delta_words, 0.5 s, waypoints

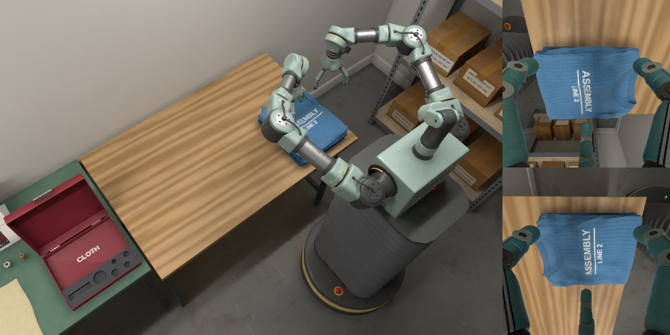R 358 1365 1229, 4 100 4, 15 3 -99, 125, tips 0 -70 147, 61 35 147, -61 35 147. L 177 1371 1074, -4 100 -3, -93 -2 37, 126, tips 0 71 147, 62 -36 146, -62 -35 146. Base. Camera 2445, 2 87 50, 100 -2 0

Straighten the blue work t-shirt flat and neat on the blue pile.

R right 0 close 1t500501500i500500500m500500500 L left 6 up 6 away 6 tipaway 0 open 1t500500500i500500500m500500500 B500500500
